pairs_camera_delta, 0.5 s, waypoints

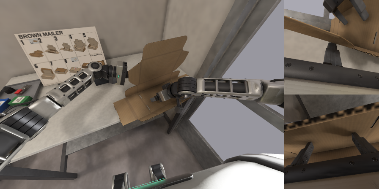R 104 9 543, -28 19 94, -87 37 -33, 100. L -15 -96 500, 95 7 31, -28 67 69, 0. Base. Head -12 48. Camera 1277, 0 -67 -74

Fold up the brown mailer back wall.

R: position x=+0 y=+11 z=+6 rotation rx=-1.6 ry=+0.2 rz=-1.0 | L: position x=+10 y=+23 z=+28 rotation rx=-1.0 ry=-2.4 rz=+8.8 | base forward=+0 left=+0 turn_left=+0.0
